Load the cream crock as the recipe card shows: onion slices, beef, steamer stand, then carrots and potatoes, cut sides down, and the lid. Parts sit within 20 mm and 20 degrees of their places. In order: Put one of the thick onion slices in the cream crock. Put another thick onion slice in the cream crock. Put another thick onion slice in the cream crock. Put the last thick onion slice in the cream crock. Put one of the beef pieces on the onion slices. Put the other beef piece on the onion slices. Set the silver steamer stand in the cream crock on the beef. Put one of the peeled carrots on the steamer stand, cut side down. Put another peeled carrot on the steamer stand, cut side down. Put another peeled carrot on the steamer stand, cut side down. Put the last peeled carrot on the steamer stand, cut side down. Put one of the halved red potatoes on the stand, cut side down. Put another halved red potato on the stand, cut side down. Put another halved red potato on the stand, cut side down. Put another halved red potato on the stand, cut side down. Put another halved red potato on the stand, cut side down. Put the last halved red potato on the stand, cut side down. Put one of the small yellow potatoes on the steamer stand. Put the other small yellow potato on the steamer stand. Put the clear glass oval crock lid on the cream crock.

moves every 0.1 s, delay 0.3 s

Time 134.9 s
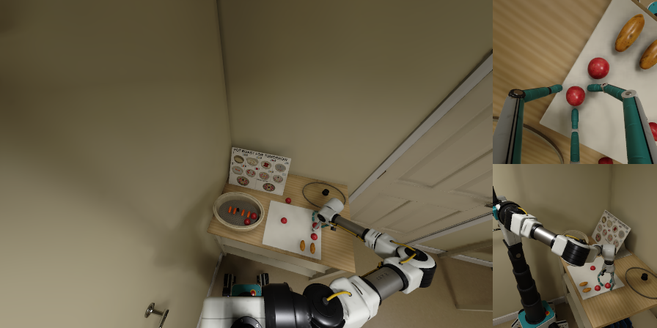C552 R614791347499600502404499526057t500465700i530517699m470518699e636670273

Rt500505498i492495497m508495497
Rt500509496i487493495m512493495
Rt500509497
hold
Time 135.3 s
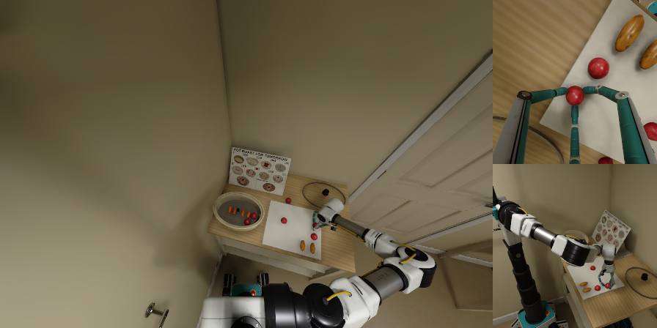C552 R614791347499600502404499526037t500476700i522512700m478513700e636670273

Ri489494497m512494497
hold
hold
R497490499
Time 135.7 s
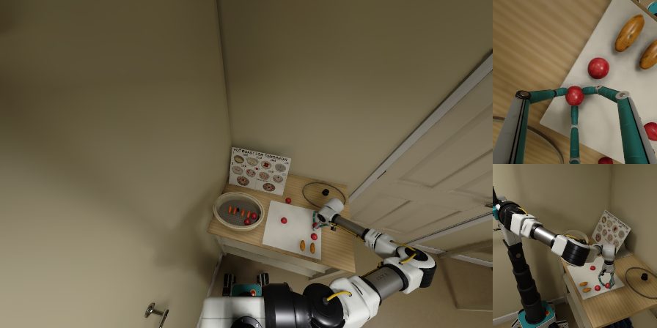C552 R614791347499600502404499526035t500477698i521512699m478512699e636670273

R494480500
R481468503501496500500
R467461506501492499500
R457462507501485499500
R455466508501480498500e496494514
